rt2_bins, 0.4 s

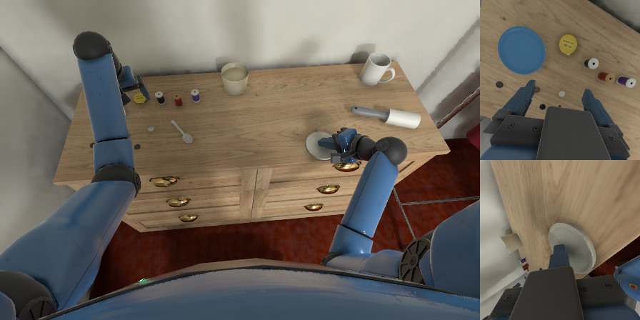R 514 -320 24, 62 38 -69, -58 -37 -73, 0. L 673 293 115, 23 3 -97, 25 -97 3, 94. Camera 95 -6 700, 49 -4 -87, -9 -100 0

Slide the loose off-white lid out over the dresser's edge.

0 100 127 128 145 101 128 254 128 128 128 128 128 128 0
